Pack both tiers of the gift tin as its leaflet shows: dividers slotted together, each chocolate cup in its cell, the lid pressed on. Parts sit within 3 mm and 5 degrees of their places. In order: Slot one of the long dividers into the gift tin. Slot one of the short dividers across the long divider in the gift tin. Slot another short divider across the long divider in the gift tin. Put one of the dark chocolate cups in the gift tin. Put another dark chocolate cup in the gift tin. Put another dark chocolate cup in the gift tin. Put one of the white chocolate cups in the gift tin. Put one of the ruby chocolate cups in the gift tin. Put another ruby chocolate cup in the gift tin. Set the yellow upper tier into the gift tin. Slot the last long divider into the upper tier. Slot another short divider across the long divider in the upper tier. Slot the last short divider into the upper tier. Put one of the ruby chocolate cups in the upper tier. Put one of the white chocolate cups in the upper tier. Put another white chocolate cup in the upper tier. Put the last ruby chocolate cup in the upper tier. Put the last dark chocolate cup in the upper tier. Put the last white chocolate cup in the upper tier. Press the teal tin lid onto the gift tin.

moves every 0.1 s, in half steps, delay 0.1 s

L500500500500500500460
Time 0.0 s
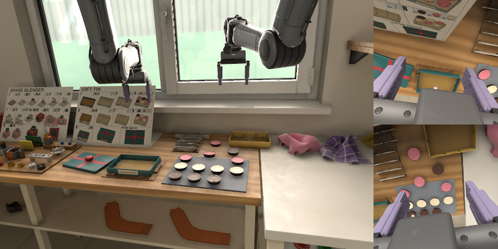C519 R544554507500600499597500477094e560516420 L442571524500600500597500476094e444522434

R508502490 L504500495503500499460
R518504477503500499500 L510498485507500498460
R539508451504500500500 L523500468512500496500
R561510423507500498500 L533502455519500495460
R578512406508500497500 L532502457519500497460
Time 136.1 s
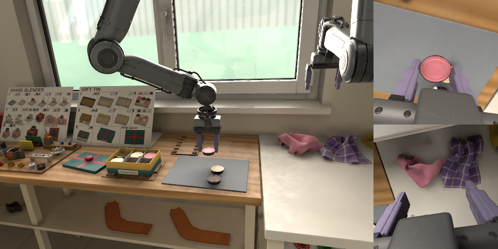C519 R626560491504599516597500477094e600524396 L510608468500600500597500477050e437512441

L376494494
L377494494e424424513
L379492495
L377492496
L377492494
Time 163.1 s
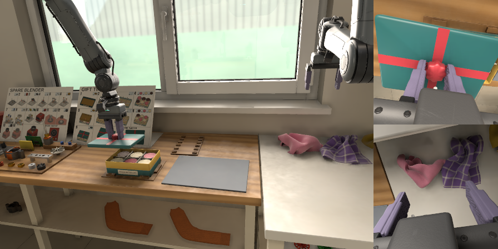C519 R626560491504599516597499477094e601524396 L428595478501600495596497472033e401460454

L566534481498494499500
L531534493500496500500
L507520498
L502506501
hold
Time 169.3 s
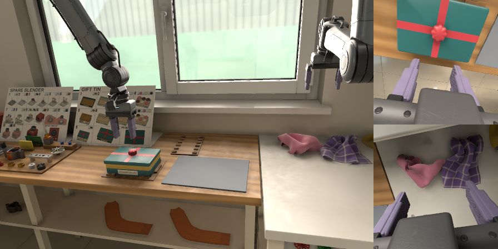C519 R626560491504599516597499477094e601524396 L439588461500600500597501476053e400451457

done
